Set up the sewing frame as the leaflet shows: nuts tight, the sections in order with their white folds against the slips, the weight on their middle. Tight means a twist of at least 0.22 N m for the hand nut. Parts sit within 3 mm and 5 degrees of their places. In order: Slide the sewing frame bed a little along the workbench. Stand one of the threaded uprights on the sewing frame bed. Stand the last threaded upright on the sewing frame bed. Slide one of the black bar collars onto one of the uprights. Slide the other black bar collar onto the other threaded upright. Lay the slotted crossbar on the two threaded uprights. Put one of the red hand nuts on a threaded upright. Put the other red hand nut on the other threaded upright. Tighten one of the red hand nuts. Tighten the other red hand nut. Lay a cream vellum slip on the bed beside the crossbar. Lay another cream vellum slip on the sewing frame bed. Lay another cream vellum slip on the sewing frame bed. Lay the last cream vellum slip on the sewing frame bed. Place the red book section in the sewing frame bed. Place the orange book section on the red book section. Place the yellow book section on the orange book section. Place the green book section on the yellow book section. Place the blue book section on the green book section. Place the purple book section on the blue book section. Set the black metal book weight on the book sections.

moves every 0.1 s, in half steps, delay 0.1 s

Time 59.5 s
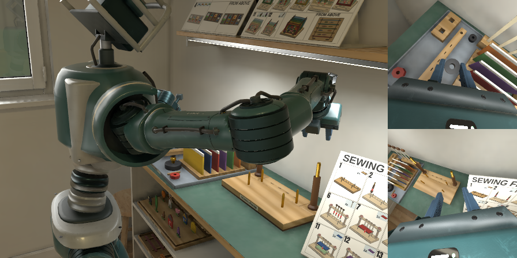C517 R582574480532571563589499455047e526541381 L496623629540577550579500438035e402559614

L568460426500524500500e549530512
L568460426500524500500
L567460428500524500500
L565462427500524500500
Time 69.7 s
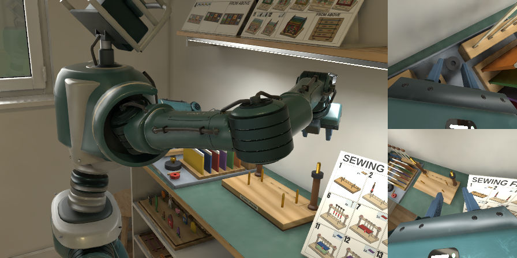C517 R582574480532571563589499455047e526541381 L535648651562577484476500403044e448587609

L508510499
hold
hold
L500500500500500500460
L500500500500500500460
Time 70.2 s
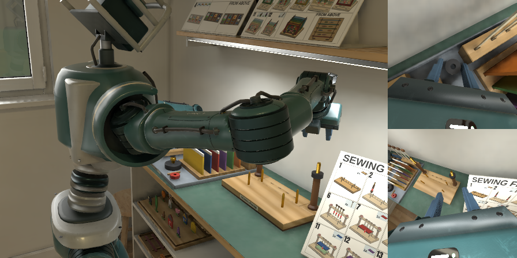C517 R582574480532571563589499455047e526541381 L537650651562577485476501403044e451588608

L500500500500500500460
L500498500500500500466
hold
hold
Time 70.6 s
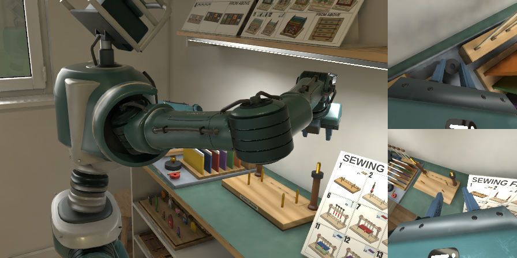C517 R582574480532571563589499455047e526541381 L537650651562577485476501403032e451588608

hold
L500488500
L500476500
L500472500
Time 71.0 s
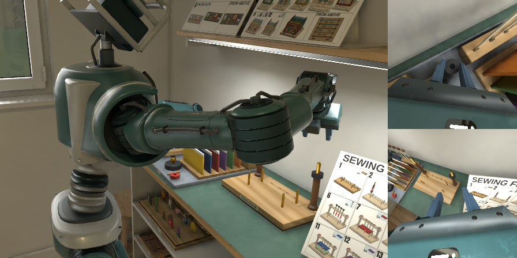C517 R582574480532571563589499455047e526541381 L537648651562577485476501403032e451588608

L500474500
L500484500
hold
hold
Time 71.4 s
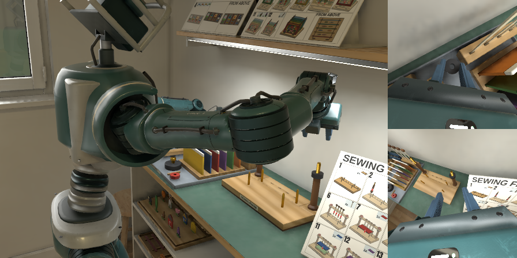C517 R582574480532571563589499455047e526541381 L537644651562577485476501403032e448586609

hold
L498486499
L498470499
L498444499
L498424493e470466520
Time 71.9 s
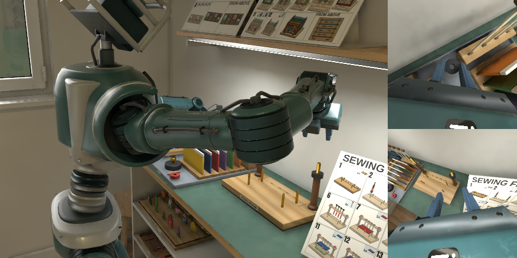C517 R582574480532571563589499455047e526541381 L536641651562577485476501403032e446585610

L488416473e445462523
L478422446498502499500e426464522
L478434423e428470516
L488444413e447474510
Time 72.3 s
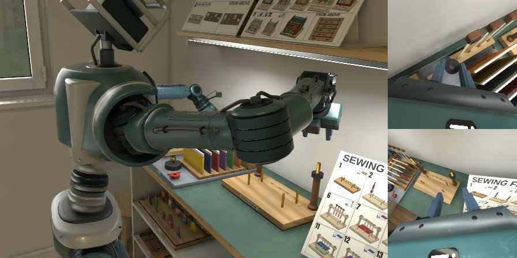C517 R582574480532571563589499455047e526541381 L534624645562577485476501403032e435577615

L511454408
L531464408
L547468408
L551468409500502500500
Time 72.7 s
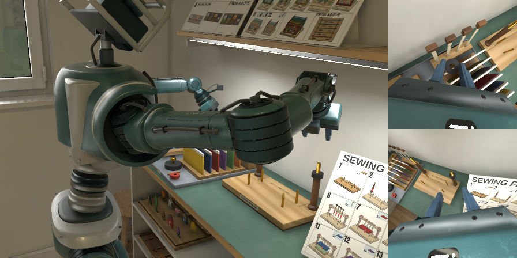C517 R582574480532571563589499455047e526541381 L536613625562577485475501403032e428574616

L553470410
L552470411498502499500
L552472411
L553472413e562500487
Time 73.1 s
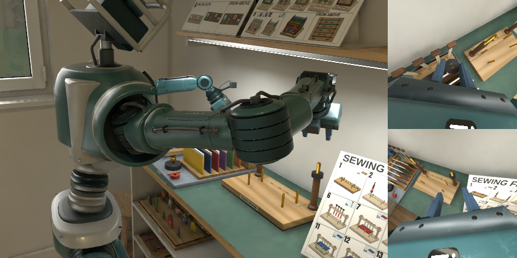C517 R582574480532571563589499455047e526541381 L547607606562577484474500403032e439575615

L555476411e568496483
L553478413
L551486416501502498500
L545496427
